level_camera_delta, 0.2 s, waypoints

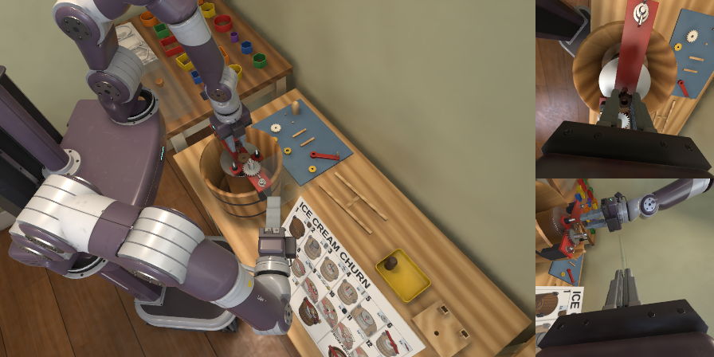R -38 684 346, 3 0 100, 0 -100 0, 3. L -147 804 599, 0 100 0, 84 0 55, 22. Base. Camera 1078, -6 86 51, 100 8 0

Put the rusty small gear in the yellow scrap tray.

R500500500500500500497 L512487500500498499478 B500500500
